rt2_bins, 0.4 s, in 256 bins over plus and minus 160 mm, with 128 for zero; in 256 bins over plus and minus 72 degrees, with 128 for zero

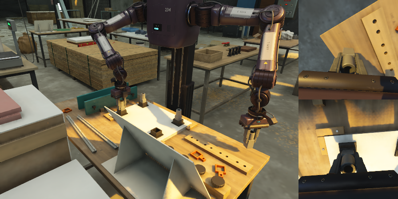R 382 -99 64, 0 0 -100, -99 12 0, 29. L 244 593 77, 1 0 -100, 76 -66 0, 29. Base. Camera 1128 744 625, -70 -58 -42, -65 76 1

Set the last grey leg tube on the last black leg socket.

0 128 127 128 128 128 128 255 159 56 137 128 129 141 255 128 128 128
